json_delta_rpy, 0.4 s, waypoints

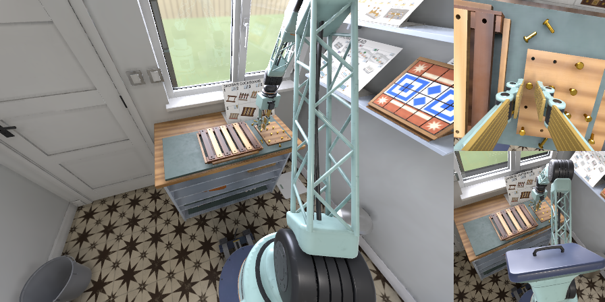R 786 -319 78, -1 1 -100, 1 -100 -1, 24. Camera 56 185 749, 64 -21 -74, -32 -95 0

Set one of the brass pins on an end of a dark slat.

{"arm": {"position": {"x": -0.1, "y": 0.2, "z": -13.4}, "rotation": {"roll": -0.1, "pitch": -0.2, "yaw": 0.0}}}
